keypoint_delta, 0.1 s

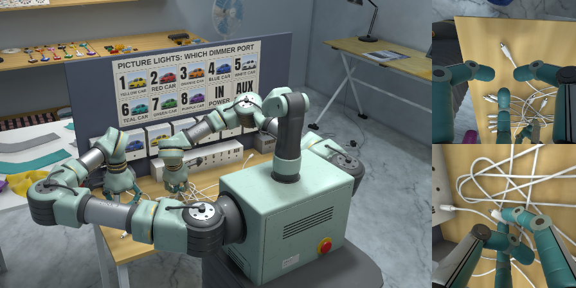R -132 871 1298, 4 91 42, -9 42 -90, 18, tips 0 27 98, 9 0 146, -13 6 150. L -292 817 1098, 0 100 0, -87 0 50, 28, tips 0 22 132, 19 -11 132, -19 -11 133. Base. Camera 924, 0 47 88, 100 0 0

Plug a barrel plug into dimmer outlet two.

R503495501495506487499493514t500500502i490502497m505499498 L500500500496500502504500497t500500500i500500500m500500500
